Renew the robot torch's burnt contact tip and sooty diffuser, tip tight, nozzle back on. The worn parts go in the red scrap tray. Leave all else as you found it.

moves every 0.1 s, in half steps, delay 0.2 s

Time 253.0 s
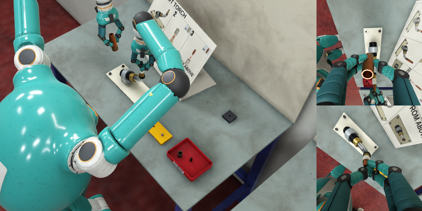C554 R493804514500600500600500493000t500502639i512503644m488494641e518742443 L462801546514597479583500556013t500516645i512488646m488484646e380753572

R493496499t500479506i500515503m500521505
Rt500479506i500516503m500522505
Rm500521505
Ri500506501
Ri500502500
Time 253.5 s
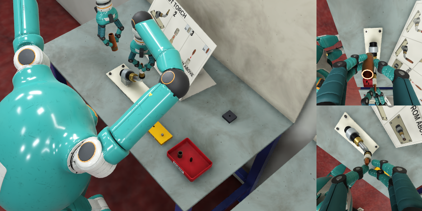C554 R492803514499600500600501493015t500483645i512517647m488513646e518742443 L461801545514597479583500556013t500516645i512488646m488484646e379753572

hold
hold
R500500500500492500500
R501500501500484500500i500499500
R502500504500476500500
R502500504500470500500e499502504
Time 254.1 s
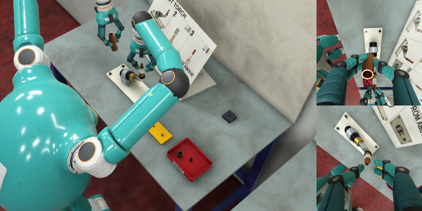C554 R492804514499600500600501497022t500480646i512519647m488519646e518743444 L461801545514597479583500556013t500516645i512488646m488484646e380753572

R502500504500466500500
R503500503500466500500t500501500i500499500
R503500503500466500500m500499500
R502500504501466499500m500500501
R499500504500466500500m500499500
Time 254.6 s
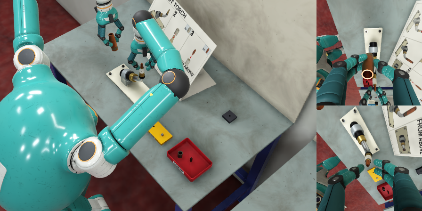C554 R493804515499600500597501526021t500480646i512518647m488519646e518744445 L461801545514597479583500556013t500516645i512488646m488484646e379753572

R499500504500466500500
R499500504500466500500
R497500503500464500500t500501500i500499500m500499500
R499500501500464500500e499502501
R499500501500466500500
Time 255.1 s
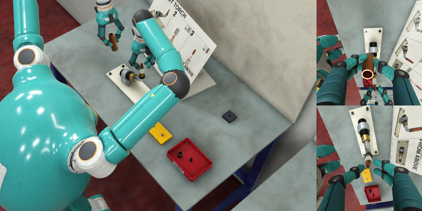C554 R493804516499600500584501555019t500481645i512517647m488518646e519747446 L461801545514597479583500556013t500516645i512488646m488484646e379753572

R499498501500474500500
R499496501500482500500
R500500500500490500500i500501500
hold
hold
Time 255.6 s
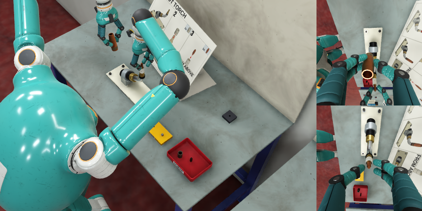C554 R492803517499600500568501574018t500482645i512517647m488517647e518747446 L461801545514597479583500556013t500516645i512488646m488484646e380753572

Rt500503500i500497500m500497500
R500502497t500505499i500496499m500497499
Rt500503500i500497500m500497500
Rt500505500i500495500m500495500
hold
Rt500504500i500495500m500495500
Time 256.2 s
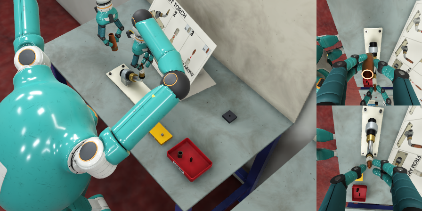C554 R492804516499600500567501574012t500485645i512514646m488514646e519748446 L461801545514597479583500556013t500516645i512488646m488484646e380753572

Rt500505500i500495500m500495500
Ri500499500m500495500
Rt500499500m500495500
Rt500505498i500494498m500497499
Rt500513494i500487495m500493496
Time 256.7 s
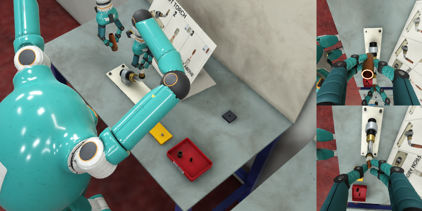C554 R492804516499600500567501574002t500490646i512511647m488507647e519748446 L461801545514597479583500556013t500516645i512488646m488484646e380753572

Rt500520489i500482492m500488493
Rt500520489i500482492m500488494
Ri500481491
R501500501500502500500
R500500500500510500500
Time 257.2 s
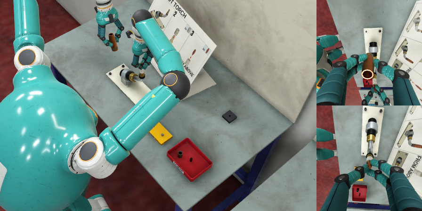C554 R492804516499600500567501574000t500492645i512510647m488499643e519748446 L461801545514597479583500556013t500516645i512488646m488484646e380753572

R500500500500520500500
R500500500500526500500
R500500500500528500500
R500500500500528500500
R500500500500528500500
